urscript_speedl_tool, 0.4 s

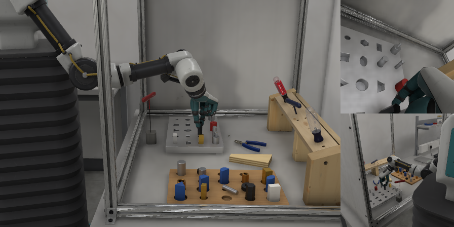R 100 463 1274, 0 100 0, 53 0 85, 3, tips 15 34 124, 16 59 125, 7 45 63, -10 43 56, -22 42 51. Base. Camera 1315, 0 32 95, 100 1 0

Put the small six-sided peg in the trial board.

speedl(in_tool([-0.003, -0.003, 0.017, -0.01, -0.02, 0.02]), a=5)
rq_move(255)
set_thumb([0.000, 0.000, 0.000])
set_index([0.000, 0.000, 0.000])
set_middle([0.000, 0.000, 0.000])
set_ring([0.000, 0.000, 0.000])
set_little([0.000, 0.000, 0.000])
set_base([0.000, 0.000, 0.000])
